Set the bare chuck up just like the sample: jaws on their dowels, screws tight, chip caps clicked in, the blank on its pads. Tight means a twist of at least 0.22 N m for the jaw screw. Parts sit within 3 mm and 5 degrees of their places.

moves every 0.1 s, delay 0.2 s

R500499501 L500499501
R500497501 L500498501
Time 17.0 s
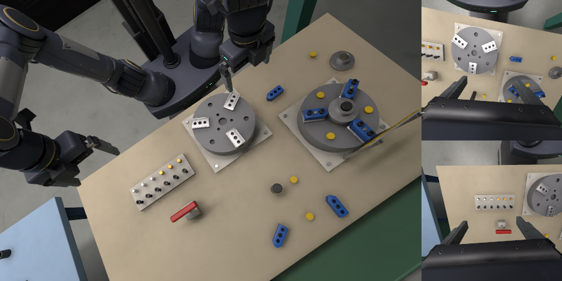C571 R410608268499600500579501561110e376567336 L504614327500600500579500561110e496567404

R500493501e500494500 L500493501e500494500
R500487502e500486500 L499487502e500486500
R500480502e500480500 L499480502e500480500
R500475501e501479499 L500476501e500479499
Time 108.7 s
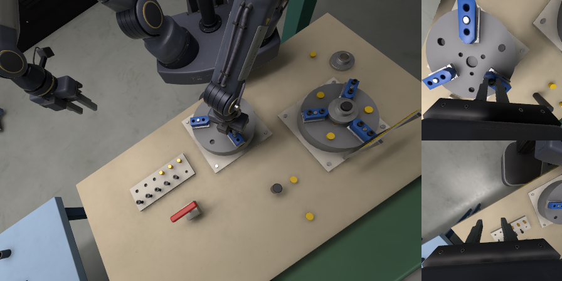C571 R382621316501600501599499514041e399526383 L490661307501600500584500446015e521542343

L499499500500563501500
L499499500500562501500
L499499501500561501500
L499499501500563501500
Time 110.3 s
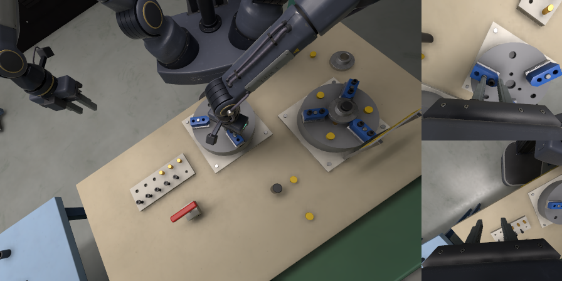C571 R381621316500600501599499514041e399526383 L489661306500600500416500555025e549559332

hold
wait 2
R509507494500495500493 L501488502500495500500
R518515486500489500500 L504476502500489500500
R526522480500484500500 L515472502500475500500
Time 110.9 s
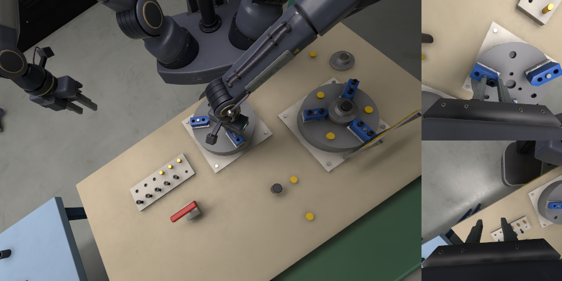C571 R382621316500600500599500515041e399527382 L489661306500600500416500555024e549558332

R530526476500481500500 L529474504500462500500
R533528474499480500500 L540479507500454500500
R533528473499480500500 L544483509500453500500
R532528474499480500500 L544486510501454500500
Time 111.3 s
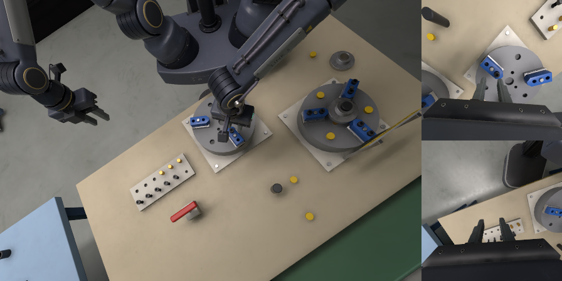C571 R392631306500600501592499538034e395529368 L497650307500600500401500516024e555548344

R532529473499479500500 L544486511501454500500
R532528473499480500500 L543486512500454500500
R532527474500480500500 L543486513500454499500
R532528474500480500500 L543486514501453499500
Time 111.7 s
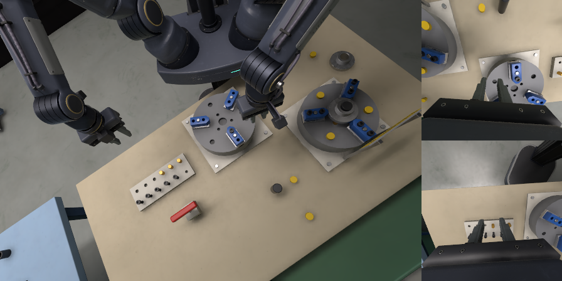C571 R406643295500600501577500563034e395535351 L515645311499600500413500451024e560539359

R531528474499480499500 L542486515501454500500
R531528474499480499500 L542486516500454500500
R531528474499480500500 L542486517500454499500
R532528474499480500500 L541486518501455499500
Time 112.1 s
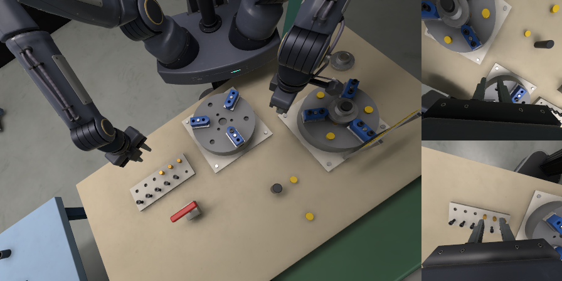C571 R419656283500600501556499583034e398544333 L533639316499600500463500407024e561533375

R530529474499480500500 L540486520501454500500
R523534481499482500500 L540486521500454500500
R514537489500485500500 L539485522500454499500
R505532496500492500500 L538486523501454499500
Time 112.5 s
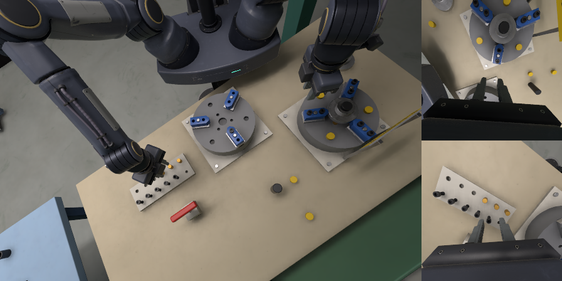C571 R432668272500600501529499596034e404556319 L550633324499600500529500404024e559529389

R501522499 L538486524500454500500
R499511501 L537486525500454500500
R499503501499500500500 L536486526500455500500
L534487524501457499500
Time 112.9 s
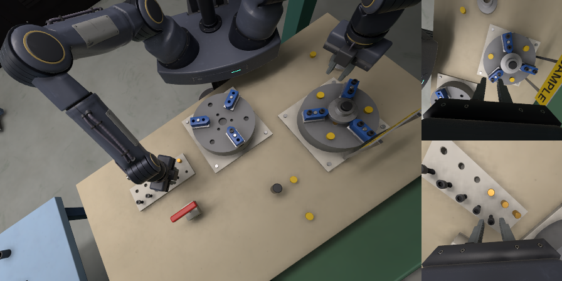C571 R434680270499600501519499598034e406563313 L567627333499600500583500444024e555527400

L532487524501459499500
L523491518500469500500
L516493513500479500500
L508497507500490500500
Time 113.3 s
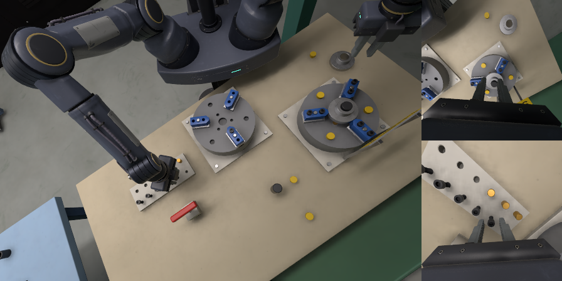C571 R434680270499600501519499598034e406563313 L581622342500600500600500501024e552526406

L502498503
hold
hold
hold
